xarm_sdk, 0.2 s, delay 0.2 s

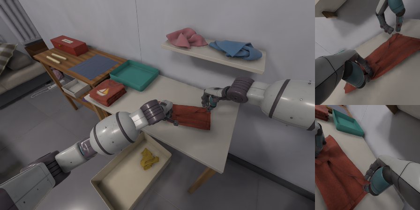R 769 -161 808, 0 0 -100, 91 42 0, 15, tips 21 40 153, 30 76 155, 6 76 154. L 675 64 765, 13 -2 -99, -98 12 -13, 0, tips 21 -53 150, 38 -61 152, 6 -65 153. Base. Head 12 48. Camera 216 16 1382, 66 14 -74, 21 -98 0
right.set_servo_cartesian([769.1, -160.6, 808.5, -179.7, 0.0, 114.9])
right.set_gripper_position(107)
right.move_thumb(21.2, 40.4, 153.4)
right.move_index(29.8, 75.6, 154.5)
right.move_middle(5.5, 75.9, 154.3)
left.set_servo_cartesian([674.8, 64.1, 764.9, -172.7, -0.1, -97.2])
left.set_gripper_position(0)
left.move_thumb(21.3, -53.4, 150.5)
left.move_index(38.3, -61.5, 152.5)
left.move_middle(5.8, -65.4, 153.0)
base.move(0.0, 0.0, 0.0)
head.move(12.0, 48.0)

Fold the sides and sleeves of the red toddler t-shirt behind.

right.set_servo_cartesian([769.1, -160.7, 808.5, -179.7, 0.0, 114.8])
right.set_gripper_position(106)
right.move_thumb(21.1, 40.7, 153.1)
right.move_index(29.8, 75.4, 154.5)
right.move_middle(5.5, 75.7, 154.2)
left.set_servo_cartesian([677.6, 63.9, 778.2, -172.8, -0.1, -97.2])
left.move_thumb(25.3, -79.4, 138.5)
left.move_index(29.3, -47.5, 146.5)
left.move_middle(6.6, -56.1, 148.8)
base.move(0.2, 0.0, 0.0)
